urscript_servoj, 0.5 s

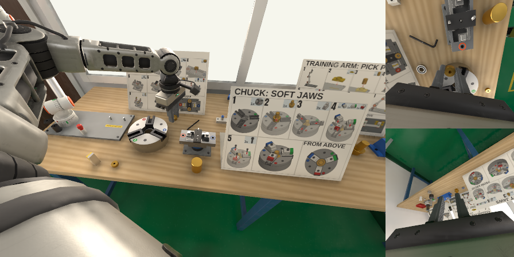R joints 108 117 -68 137 100 -89 21, 280 -411 331, 57 0 -82, 0 100 0, 26. L joints 100 59 -111 100 93 -78 130, 448 307 130, 0 1 -100, -100 0 0, 24. Torso joints 474. Base. Head 29 46. Camera 111 39 499, 61 34 -72, 48 -88 0
servoj([1.8783, 2.0478, -1.1942, 2.3900, 1.7445, -1.5499, 0.3697]) # right
rq_move(194) # right
servoj([1.7485, 1.0312, -1.9339, 1.7385, 1.6208, -1.3540, 2.2612]) # left
rq_move(200) # left
set_torso([0.474])
set_base([0.000, 0.000, 0.0000])
set_head([0.5008, 0.7978])

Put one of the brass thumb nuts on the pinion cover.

servoj([1.8798, 2.0448, -1.1887, 2.3883, 1.7482, -1.5549, 0.3712]) # right
servoj([1.7091, 0.8065, -1.9359, 1.8742, 1.5812, -1.2923, 2.7480]) # left
rq_move(255) # left
set_torso([0.473])
set_base([0.000, 0.000, -0.0001])
